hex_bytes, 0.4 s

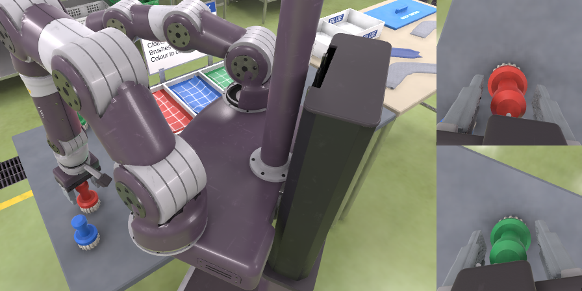R -488 695 865, -28 95 11, 37 0 93, 62. L -353 689 533, -16 98 13, 64 0 77, 62. Base. Camera 758, 0 70 72, 100 -1 0

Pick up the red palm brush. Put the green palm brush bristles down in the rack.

80080080080080080055D8107F583580080080057F800800800
